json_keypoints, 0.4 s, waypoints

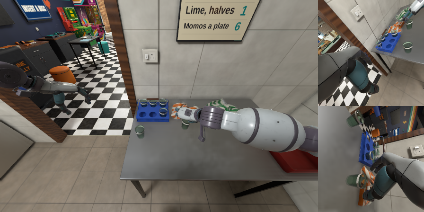R 615 -180 985, 52 -32 -79, 53 85 1, 83, tips 21 6 153, 30 110 155, 6 110 155. L 581 431 1116, 0 0 -100, -82 57 0, 80, tips 22 -8 153, 30 -108 155, 5 -108 154. Base. Head 0 43. Camera 166 0 1501, 73 0 -68, 0 -100 0
{"right": {"points": [552.6, -141.4, 1079.4, 587.9, -223.9, 984.5, 642.9, -136.3, 985.1], "thumb": [21.4, 6.0, 153.2], "index": [30.1, 109.9, 154.7], "middle": [5.5, 109.7, 154.6]}, "left": {"points": [580.0, 431.3, 1235.6, 539.5, 459.4, 1115.4, 621.6, 403.0, 1115.8], "thumb": [21.6, -7.9, 153.4], "index": [30.1, -107.7, 154.8], "middle": [5.3, -108.0, 154.4]}, "base": [0.0, 0.0, 0.000], "head": [0.000, 0.750]}

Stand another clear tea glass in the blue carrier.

{"right": {"points": [553.7, -141.8, 1074.1, 588.9, -224.6, 979.2, 644.1, -136.7, 979.7], "thumb": [21.4, 6.1, 153.1], "index": [30.1, 109.5, 154.7], "middle": [5.5, 109.9, 154.7]}, "left": {"points": [579.9, 432.3, 1234.8, 539.0, 460.2, 1114.7, 621.0, 403.8, 1114.9], "thumb": [21.7, -7.6, 153.4], "index": [30.1, -107.9, 154.8], "middle": [5.4, -108.2, 154.4]}, "base": [0.0, -0.2, 0.000]}
